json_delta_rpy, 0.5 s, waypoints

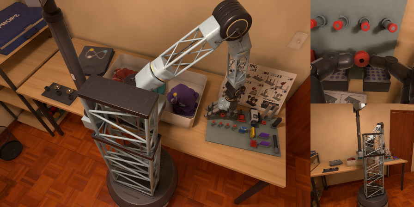R 362 -456 68, 0 0 -100, -12 99 0, 23, tips 0 -26 157, 30 106 172, 0 21 160, -30 99 175. Base. Camera -507 -310 1181, 57 22 -79, 36 -93 0

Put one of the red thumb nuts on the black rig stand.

{"arm": {"position": {"x": 10.4, "y": 13.4, "z": 84.7}, "rotation": {"roll": 0.1, "pitch": 0.0, "yaw": 0.0}, "grip": 0.06, "thumb": {"thumb_x": 0.0, "thumb_y": 3.7, "thumb_z": -1.2}, "index": {"index_x": 0.0, "index_y": 2.0, "index_z": -1.0}, "middle": {"middle_x": 0.0, "middle_y": -5.3, "middle_z": -2.1}, "ring": {"ring_x": 0.0, "ring_y": -0.4, "ring_z": 0.2}}}
